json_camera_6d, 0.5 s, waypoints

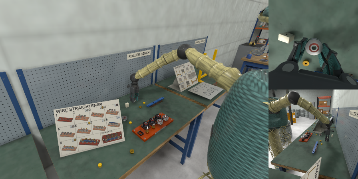R 0 97 1442, -1 88 47, 74 -30 60, 48. Base. Camera 808, 2 -89 -46
{"arm": {"position": [0.000, 0.097, 1.442], "rotation": [-0.667, -0.356, 0.655, 0.745, -0.302, 0.595], "gripper": 0.048}, "base": [0.000, 0.000, 0.000]}

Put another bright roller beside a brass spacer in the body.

{"arm": {"position": [0.040, 0.096, 1.336], "rotation": [-0.670, -0.357, 0.651, 0.742, -0.308, 0.596], "gripper": 0.038}, "base": [0.000, 0.000, 0.000]}
